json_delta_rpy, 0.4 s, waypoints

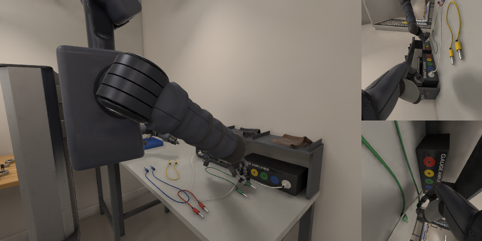R 581 -87 41, -6 -78 -62, 100 -8 0, 2, tips 15 35 124, 16 58 125, 7 45 63, -10 42 56, -22 41 51. L 527 447 101, 78 -16 -61, -5 95 -31, 12, tips 15 -28 125, 15 -67 125, 6 -44 74, -10 -41 66, -21 -39 60. Base. Camera -24 -542 432, 51 85 -15, 85 -52 -2

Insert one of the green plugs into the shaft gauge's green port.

{"right": {"position": {"x": -3.7, "y": 4.7, "z": 26.1}, "rotation": {"roll": 1.6, "pitch": 0.2, "yaw": 7.1}, "grip": 0.00, "thumb": {"thumb_x": 2.1, "thumb_y": 14.6, "thumb_z": -5.1}, "index": {"index_x": 2.6, "index_y": -15.1, "index_z": -5.9}, "middle": {"middle_x": -0.1, "middle_y": -1.0, "middle_z": 1.2}, "ring": {"ring_x": -0.1, "ring_y": 0.1, "ring_z": 0.0}, "little": {"little_x": 0.4, "little_y": -0.2, "little_z": 0.1}}, "left": {"position": {"x": 0.1, "y": -0.2, "z": 0.0}, "thumb": {"thumb_x": 0.1, "thumb_y": -0.1, "thumb_z": 0.0}, "index": {"index_x": -0.2, "index_y": 0.3, "index_z": 0.0}, "middle": {"middle_x": -0.1, "middle_y": -0.3, "middle_z": -0.2}, "ring": {"ring_x": 0.0, "ring_y": 0.0, "ring_z": -0.5}, "little": {"little_x": 0.3, "little_y": -0.1, "little_z": 0.0}}}
